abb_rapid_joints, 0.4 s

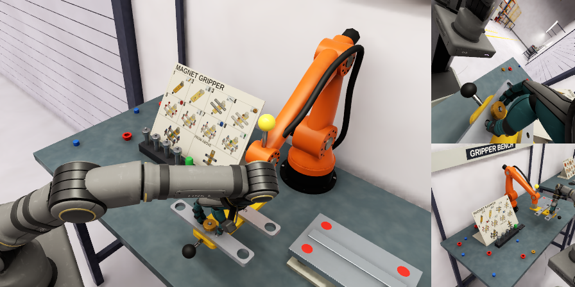R joints 42 47 26 56 10 105 -128, 468 -151 168, 0 1 -100, -34 94 1, 44, tips 13 11 105, 17 68 105, 3 68 105. Torso joints 553. Base. Camera 204 -597 782, 42 68 -60, 86 -52 1
MoveAbsJ [41.7,46.6,25.8,55.8,10.2,105.1,-128.3], vmax, fine, tool0;
g_MoveTo 44.1;
Set_thumb [12.8,11.0,104.7];
Set_index [17.2,67.8,105.3];
Set_middle [3.4,67.7,105.0];
Set_torso [552.7];
Set_base [0.0,0.0,0.0];

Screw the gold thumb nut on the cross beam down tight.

MoveAbsJ [41.6,46.6,25.8,55.8,10.1,105.1,-128.2], vmax, fine, tool0;
g_MoveTo 34.1;
Set_thumb [12.8,16.0,104.6];
Set_index [17.2,62.8,105.3];
Set_middle [3.4,62.7,105.0];
Set_base [-0.2,0.0,0.0];
